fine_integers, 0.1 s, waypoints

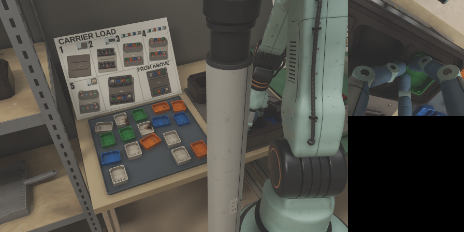R 299 -95 68, 0 14 -99, 2 99 14, 8, tips 0 -9 145, 13 5 147, -13 5 147. Base. Camera -282 371 744, 70 -26 -67, -37 -93 -2
29916,-9521,6754,252,31328,2199,834,0,-862,14498,1254,509,14680,-1345,504,14658,0,0,0

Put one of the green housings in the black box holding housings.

29920,-9503,6801,247,31386,2178,0,0,-562,14298,254,209,14180,-345,204,14158,26,-42,2
